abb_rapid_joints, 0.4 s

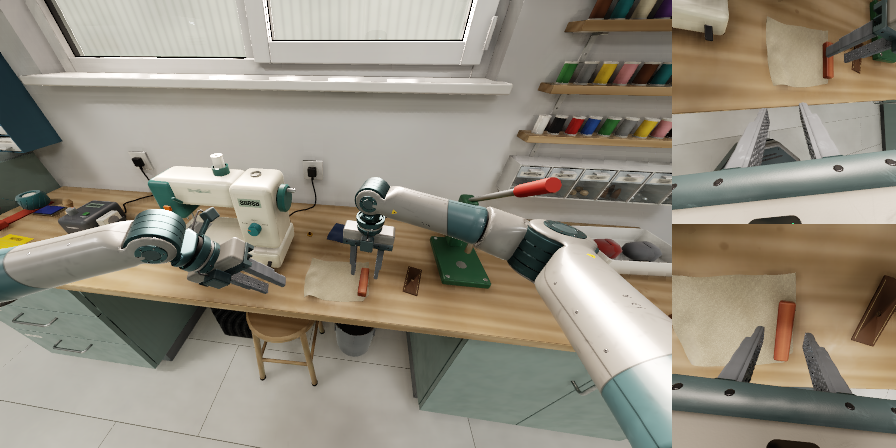R joints 80 17 -83 91 -100 94 -100, 616 -20 54, 0 0 -100, -13 -99 0, 56. L joints 65 69 -65 140 77 -63 79, 479 205 134, 33 -49 -81, 6 -84 53, 44. Torso joints 629. Base. Camera 142 12 588, 79 9 -61, 11 -99 0
T_ROB_R: MoveAbsJ [79.8,17.0,-82.7,91.1,-99.9,94.3,-99.5], vmax, fine, tool0;
T_ROB_R: g_MoveTo 56.2;
T_ROB_L: MoveAbsJ [65.5,69.1,-64.9,140.3,77.2,-62.7,79.3], vmax, fine, tool0;
T_ROB_L: g_MoveTo 43.8;
Set_torso [629.3];
Set_base [0.0,0.0,0.0];

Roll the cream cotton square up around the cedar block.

T_ROB_R: MoveAbsJ [79.8,17.2,-82.6,91.3,-99.9,94.3,-99.7], vmax, fine, tool0;
T_ROB_L: MoveAbsJ [65.5,68.9,-64.9,140.3,77.0,-62.8,79.5], vmax, fine, tool0;
